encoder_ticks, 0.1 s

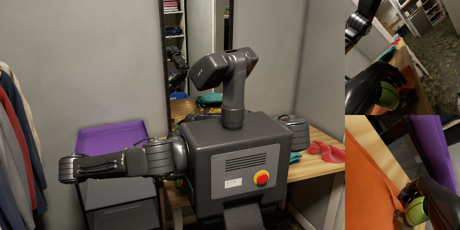R joints 73 5 -85 49 89 -44 -60, 627 52 825, 37 -7 -92, 2 100 -7, 24, tips 15 27 124, 21 66 126, 4 66 125, -12 67 121, -27 69 109. L joints 63 62 -103 126 108 -19 -59, 277 69 830, 1 -37 -93, -1 93 -37, 24, tips 15 -27 124, 21 -66 125, 4 -67 125, -13 -67 122, -27 -69 109. Torso joints 406. Base. Camera -609 303 1580, 90 -18 -40, -22 -97 -6
2875,2104,1076,2602,3063,1547,1369,24,15,27,124,21,66,126,4,66,125,-12,67,121,-27,69,109,2766,2753,879,3483,3280,1834,1372,24,15,-27,124,21,-66,125,4,-67,125,-13,-67,122,-27,-69,109,406,0,0,2048

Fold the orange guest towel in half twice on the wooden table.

2875,2074,1078,2572,3059,1547,1369,25,15,26,125,21,67,126,4,67,125,-12,66,121,-27,69,109,2765,2767,888,3490,3292,1823,1361,24,15,-27,125,21,-66,125,4,-67,125,-13,-67,122,-28,-69,109,406,0,0,2048
